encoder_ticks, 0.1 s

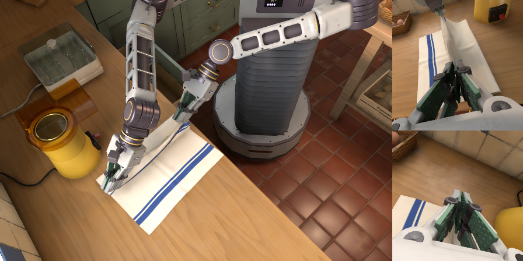R joints 108 39 -121 54 -106 55 61, 857 -516 105, 57 -42 -71, -59 -81 1, 3. L joints 107 -12 -105 70 -111 43 60, 622 -345 107, 59 -50 -63, -65 -76 0, 3. Torso joints 261. Camera 1156 -202 907, -52 -10 -85, -9 99 -6
3275,2490,676,2661,840,2677,2737,3,3262,1910,849,2843,780,2539,2734,3,261

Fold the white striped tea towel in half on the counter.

3242,2441,671,2613,847,2660,2752,6,3245,1913,836,2824,797,2562,2729,6,261
